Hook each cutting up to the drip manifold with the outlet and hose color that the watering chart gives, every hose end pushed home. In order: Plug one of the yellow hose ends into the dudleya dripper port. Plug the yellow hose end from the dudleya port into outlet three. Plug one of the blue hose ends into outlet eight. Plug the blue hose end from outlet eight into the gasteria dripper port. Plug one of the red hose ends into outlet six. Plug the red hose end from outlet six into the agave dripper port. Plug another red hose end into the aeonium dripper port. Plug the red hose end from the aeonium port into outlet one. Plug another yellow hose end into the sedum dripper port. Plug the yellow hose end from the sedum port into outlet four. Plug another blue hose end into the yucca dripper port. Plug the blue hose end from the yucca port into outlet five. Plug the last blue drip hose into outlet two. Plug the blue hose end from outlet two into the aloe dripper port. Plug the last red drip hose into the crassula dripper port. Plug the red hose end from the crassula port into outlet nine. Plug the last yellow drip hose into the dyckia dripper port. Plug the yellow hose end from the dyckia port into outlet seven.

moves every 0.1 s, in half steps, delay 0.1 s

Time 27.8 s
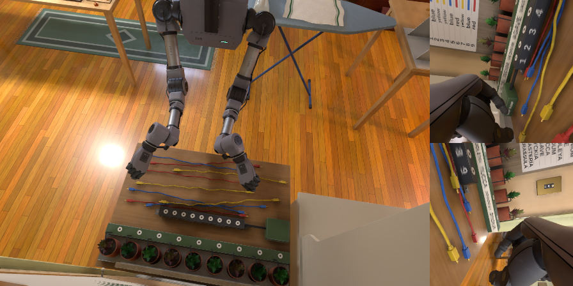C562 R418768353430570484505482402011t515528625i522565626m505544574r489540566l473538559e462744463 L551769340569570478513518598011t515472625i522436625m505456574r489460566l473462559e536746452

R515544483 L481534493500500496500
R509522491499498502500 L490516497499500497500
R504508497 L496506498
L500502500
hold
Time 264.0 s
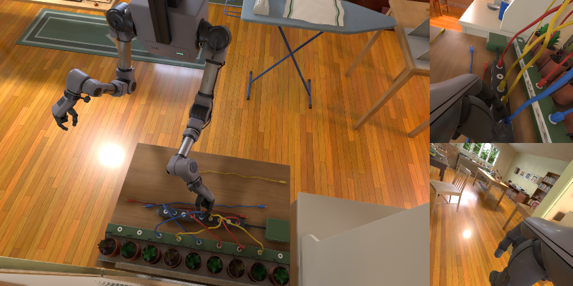C562 R344743404494597475423479440011t515528624i522564625m505543574r489540566l473538559e390760481 L494772310478567429405468500000t510461623i521443625m505455563r488457556l472460551e491746424

L499516502
L498516504
L498516504
L499514502
L499514502
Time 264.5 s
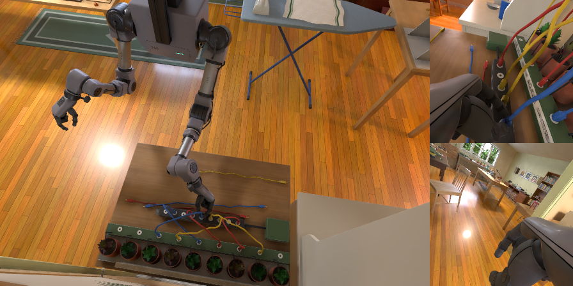C562 R344743404494597475423479440011t515528624i522564625m505543574r489540566l473538559e390760481 L494773310478567429405468500000t510461623i521443625m505455563r488457556l472460551e491746424

L499516502i498520491
hold
L499518502
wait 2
L499514502t506484494i499514494
L499510502t502494498i500505498
Lt500501500i500499500
L498508504
L497498514
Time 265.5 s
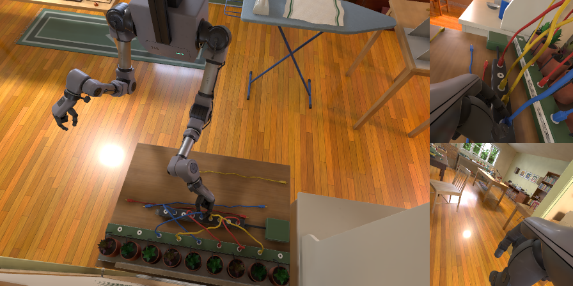C562 R344743404494597475423479440011t515528624i522564625m505543574r489540566l473538559e390760481 L494774311478567429405468500000t510463623i521442625m505455563r488457556l472460551e491746424

L498482530t500501500i500500499
L500468547t500503500i500499499
L502460557t501507500i500494500m500501503r500501503l500501502
L503458560t503507501m500501507r500501505l500501504
L502460557t503505501i500496501m500502507r500501505l500501504
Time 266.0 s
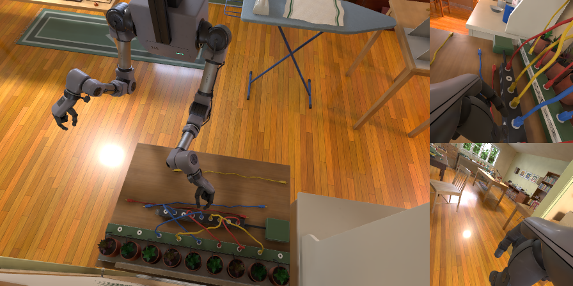C562 R344743404494597475423480440011t515528624i522564625m505543574r489540566l473538559e390760481 L494768320478567429405468500003t510466623i522439624m505456564r488457556l472460551e490751431

L502468548t503503501m500500506r500501506l500501505
L500478534m500500505r500501505l500501504
L501488516r500501504l500501504
Lr500501502
Lt501500500
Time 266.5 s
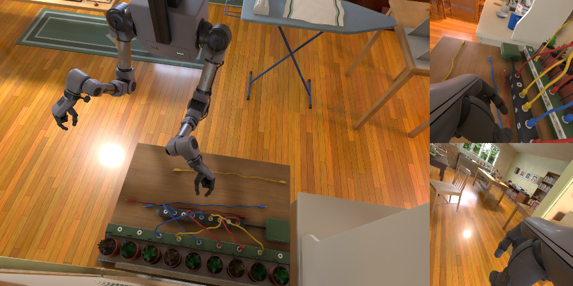C562 R344743404494597475423479440011t515528624i522564625m505543574r489540566l473538559e390760481 L494761331478567429405468500010t514472624i522435625m505457574r489459565l473462559e488754439

hold
B500501501
B499509509
B496523523
B493537539
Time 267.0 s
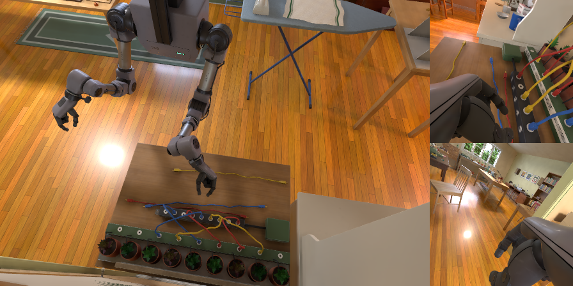C562 R349742400494597475425479437011t515528624i522564625m505543574r489540566l473538559e394760479 L501761331479567429405468497010t515472624i522435625m505457574r489460566l473462559e493754439

B490549552
B489555558
B489556559
B490550553
B492540542
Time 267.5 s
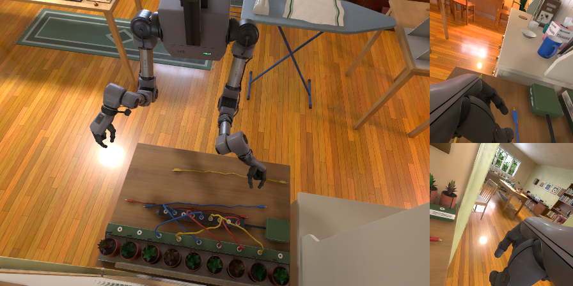C562 R401743379500597474439480424011t515528624i522564625m505543574r489540566l473538559e428760465 L564761341494567426408468478010t515472624i522435625m505457574r489460566l473462559e533754446

B495525527
hold
hold
hold
hold
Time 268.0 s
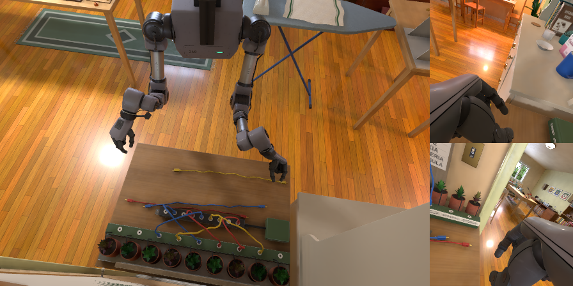C562 R411743375501597474443479421011t515528624i522564625m505543574r489540566l473538559e435760463 L576761346498567426409468474010t515472624i522435625m505457574r489460566l473462559e541754448

hold
hold
hold
hold
hold
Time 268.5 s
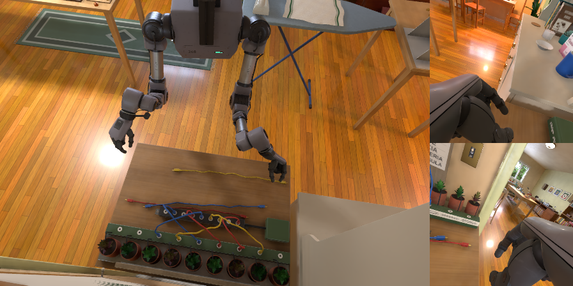C562 R412743375501597474443479421011t515528624i522564625m505543574r489540566l473538559e435760463 L577761346498567426409468474010t515472624i522435625m505457574r489460566l473462559e541754448

R505502487502498505500 L497498494506508492500
R510504472503494511500 L492498485515520481500
R518506453505492516500 L487496473521532468500
R521508443507490522500 L483496467527540460500
R524512431507488526500 L478498464533544454500
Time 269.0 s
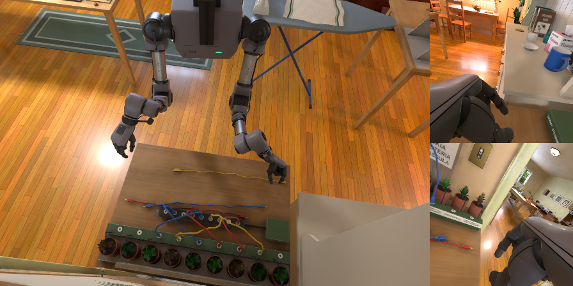C562 R415744367492597478449477417011t515528624i522564625m505543574r489540566l473538559e445758456 L574761342499578437401491491010t515472624i522435625m505457574r489460566l473462559e539751445

R529514423509484530500 L477496461535548450500
R532514420509484530500 L476498460535550450500
R532514420508484531500 L475500462535550450500
R533516418508484531500 L475504465535550450500
R533520418508484531500 L477508466535550450500
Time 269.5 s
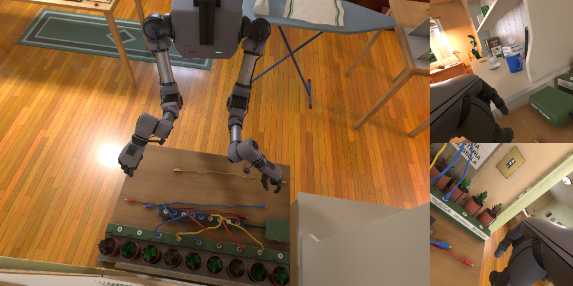C562 R422748346468593484469473409011t515528624i522564625m505543574r489540566l473538559e457750444 L569761333516592464413531539010t515472624i522435625m505457574r489460566l473462559e536746439

R534528421509482534500 L478512468535550450500
R534538425510482537500 L478518468535552450500
R531554435509482534500 L480524474535550450500
R529566448508482531500 L482530477535550450500
R523570465508484529500 L482536482537550451500
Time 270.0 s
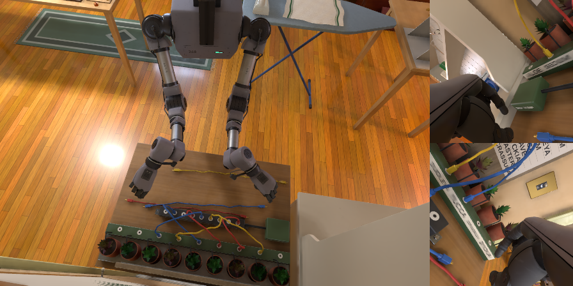C562 R430759328442580485492477403011t515528624i522565625m505543574r489540566l473538559e462744436 L564766325546586480460540582010t515472624i522435625m505457574r489460566l473462559e536744436

R518566478507486526500 L486538484534548452500
R515562485506488523500 L487536486532546456500
R514556487504490518500 L489534487529542461500
R510544489502492513500 L493524492522532471500
R509530491503494508500 L497516494513520480500
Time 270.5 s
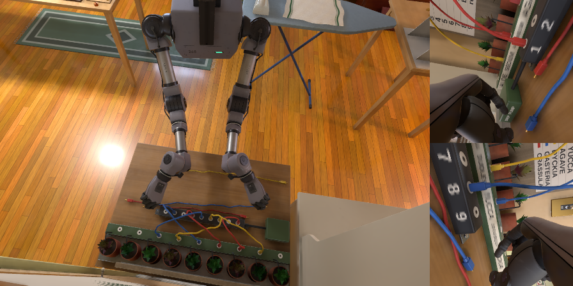C562 R434773323429569483506482402011t515528624i522564625m505543574r489540566l473538559e461743435 L562774322569570480508521598010t515472624i522435625m505457574r489460566l473462559e536744435

R505516496502496505500 L499510497507510490500
hold
hold
hold
hold
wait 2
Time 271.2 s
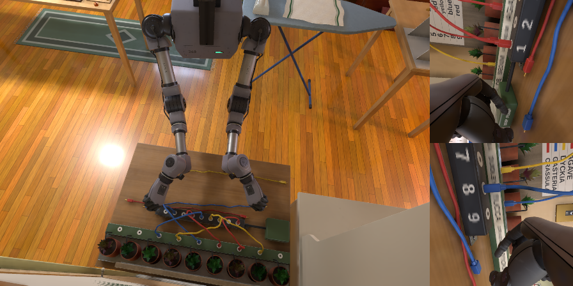C562 R434775323428567482508483402011t515528624i522565625m505543574r489540566l473538559e461743435 L562775321571567479513517598010t515472624i522435625m505457574r489460566l473462559e537744435

R499500502
hold
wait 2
R497514496500496500500 L497512501499498502500
R496526495500492500500 L496526500499496502500
R496532498500492500500 L497532501
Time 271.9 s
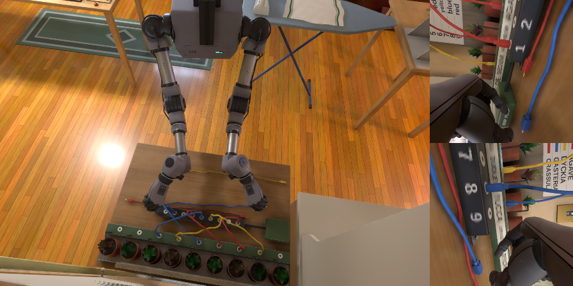C562 R434777322428567481510483402011t515528624i522565625m505543574r489540566l473538559e460743435 L562777321571568479512518598010t515472624i522435625m505457574r489460566l473462559e537744435

R498530499501494498500 L500530500
R501524498 L500526500
R501518498 L500520500
hold
R500504500 L500504500
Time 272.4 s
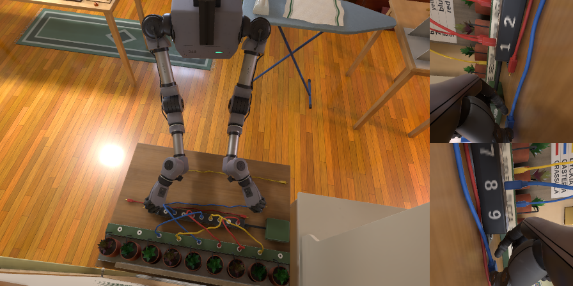C562 R434783322429567479513483402011t515528624i522564625m505543574r489540566l473538559e458743435 L561784321571568480511518598010t515472624i522435625m505457574r489460566l473462559e538743434

Rt501500501
hold
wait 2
Rt502500500 L497500501
hold
hold
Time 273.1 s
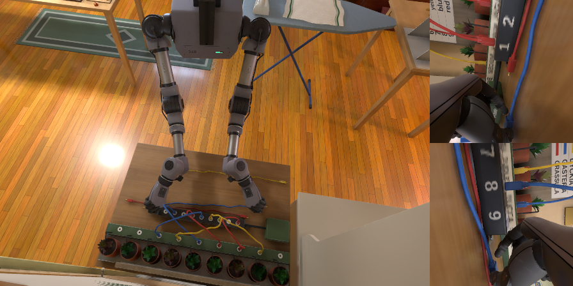C562 R434783322429568479513483402011t514528625i522564625m505543574r489540566l473538559e458743435 L561784321571568480511518598010t515472624i522435625m505457574r489460566l473462559e538743434

Rt502500500
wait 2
R497506501t501504500i500498500 L500502500t500496500i500503500
R497508501t501505500i500497500 L502504501t500495500i500505500
R496508503t501505500i500497500 Lt500495500
Rt502506500i500497500 Lt500495500i499505500
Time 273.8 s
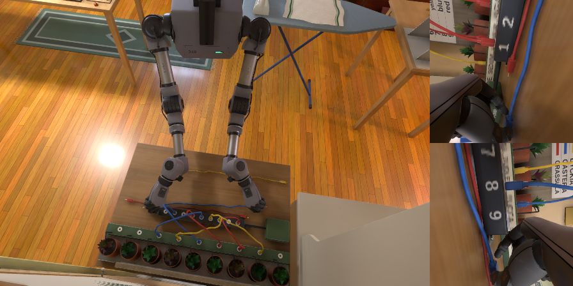C562 R434784322429568479513483402008t513530625i522562625m505543574r489540566l473538559e458743435 L561784321571568480511518598005t514468624i522439626m505457574r489460566l473462559e538743434

R496506500t502506500i499497501 Lt501495500i500505500
Rt503506500i500496501 L500500500t501495500i500505500
R497502501t503507500i500495500 L500498500t501496498i500505498
R499498502t503507499i500493499 L499496502t501488496i499512495m500500498r500500498l500500498
Ri500494498 Lt501487495i499513494m500500497r500500497
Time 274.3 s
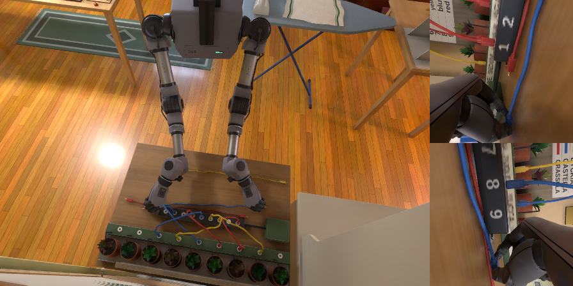C562 R433784322429568479513483402001t513535625i521558626m505543574r489540566l473538559e458743435 L561784321571568480511518598001t515465625i521442626m505457574r489460566l473462559e538743434

Rt503515495i499485494m500500498r500500498l500500499 Lt502490497i500509497m500500497r500500497l500500497
Rt504523491i498477490m500500497r500500497l500500497 L501498498m500500497r500500497
Rt505526489i498475488m500500497 Lm500500497r500500497l500500498
Rm500500497r500500497l500500498 Lm500500497r500500497l500500498
Rm500500497r500500497l500500498
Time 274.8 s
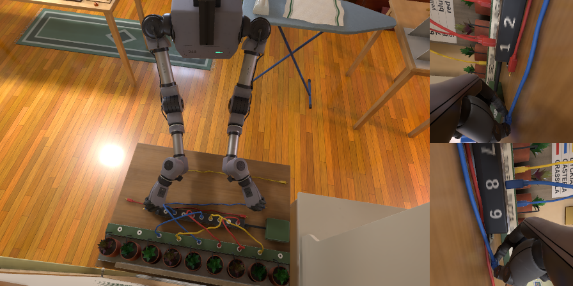C562 R433784322429568479513483402000t511538624i521556626m505543571r489540563l473538557e458743435 L561783321571568480511518598000t513464624i521443625m505457569r489460561l473462556e538743434

Rt507523491m500500497l500500498 Li499509496m500500497r500499497l500500498
Rm500500497r500500497l500500498
Lm500500497r500499498l500499498
Rt509522491m500500497r500501497l500501498 Lt502494498i499506498m500500499l500500499
L500502500t501499500i500501500m500500501r500500501l500500501
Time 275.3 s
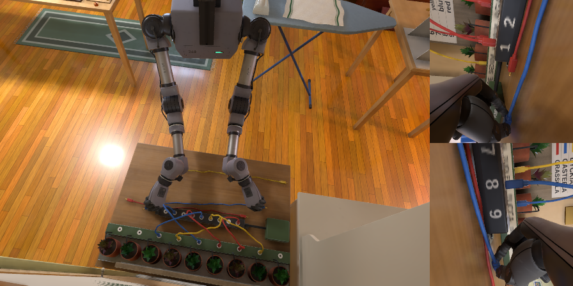C562 R433784322429568479513483402000t508540623i521555626m505543567r489540559l473538554e458743435 L561783321571568480511518598000t514464624i521443625m505457565r488459557l473462553e538743434

L500504500t500501500i500499500
Rt510522491m500501498r500501499l500501499 L500504500
Lt500501500
Lt500501500i500499500
Rm500501499r500501499l500501499 Lt500503500i500497500
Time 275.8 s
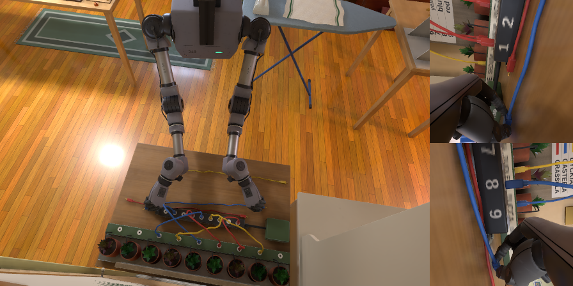C562 R433784322429568479513483402000t508540623i521555626m505544563r488542557l472539552e458743435 L561784322571568480511518598002t514466624i521441625m505457566r488459558l473462554e538743434

Li500497500
Lm500500502r500501502l500500501
Lt501501500m500500505r500501505l500501503
Lm500500506r500501506l500501504
Lm500500505r500500505
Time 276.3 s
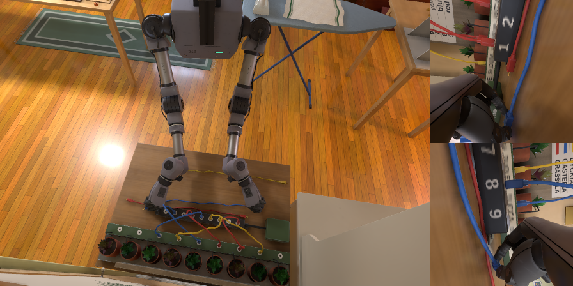C562 R433784322429568479513483402000t508540623i521555626m505545562r488543556l472540551e458743435 L561784321571568480511518598006t514469624i522438625m505457570r489460562l473462556e538743434

Lt501497500i500501500m500500504r500500503l500500503
Lt501495500i500504500r500500502
Rt511522491 Lt500495500
L497502501t500496500i500504500
Lt500498499i500502499
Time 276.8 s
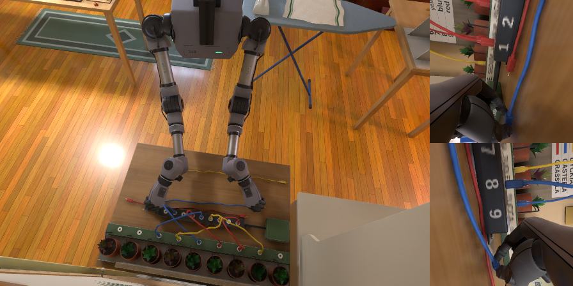C562 R433784322429568479513483402000t508540623i521556626m505545562r488543556l472540551e458743435 L561784321571568480511518598001t515465625i522441626m505457575r489460566l473463560e538743434

L500500500t501490496i499510496m500500498r500500498l500500498
Lt502482493i498518492m500500497r500500497
L500496500t503479492i498521491m500500497r500500497l500500497
L500494500m500500497r500500497
Lt506480492m500500497r500500497l500500498
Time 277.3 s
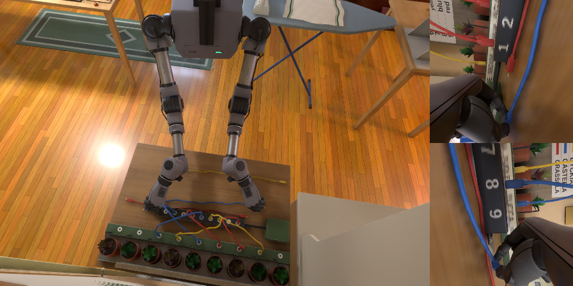C562 R433784322429568479513483402000t508540623i521556626m505545562r488543556l472540551e458743435 L561784322571568480511518598000t512463623i521443625m505457572r489460563l473463557e538743434

L500498500m500500497r500500497l500500498
Lm500500497r500500497l500500498
hold
Lt507480492m500500497r500499497l500499498
hold
